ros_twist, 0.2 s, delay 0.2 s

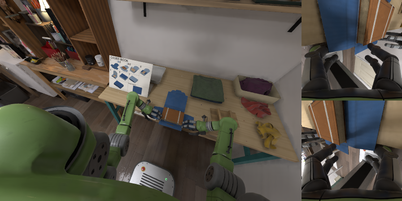R 468 -127 22, -1 67 -74, 1 -74 -67, 76, tips 18 -46 147, 18 46 147, -18 46 147, -18 -46 147. L 468 118 22, 1 -67 -74, 2 -74 67, 76, tips 18 46 147, 18 -46 147, -18 -46 147, -18 45 147. Base. Camera 103 26 740, 57 21 -79, 34 -94 0

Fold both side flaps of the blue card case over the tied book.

right_twist: {linear: {x: 0.001, y: 0.089, z: 0.073}, angular: {x: 0.00, y: 0.00, z: 0.00}}
right_gripper: {position: 0.076}
right_thumb: {thumb_x: 0.000, thumb_y: 0.000, thumb_z: 0.000}
right_index: {index_x: 0.000, index_y: 0.000, index_z: 0.000}
right_middle: {middle_x: 0.000, middle_y: 0.000, middle_z: 0.000}
right_ring: {ring_x: 0.000, ring_y: 0.000, ring_z: 0.000}
left_twist: {linear: {x: 0.003, y: -0.091, z: 0.073}, angular: {x: 0.00, y: 0.00, z: 0.00}}
left_gripper: {position: 0.076}
left_thumb: {thumb_x: 0.000, thumb_y: 0.000, thumb_z: 0.000}
left_index: {index_x: 0.000, index_y: 0.000, index_z: 0.000}
left_middle: {middle_x: 0.000, middle_y: 0.000, middle_z: 0.000}
left_ring: {ring_x: 0.000, ring_y: 0.000, ring_z: 0.000}
cmd_vel: {linear: {x: 0.000, y: 0.000}, angular: {z: 0.00}}
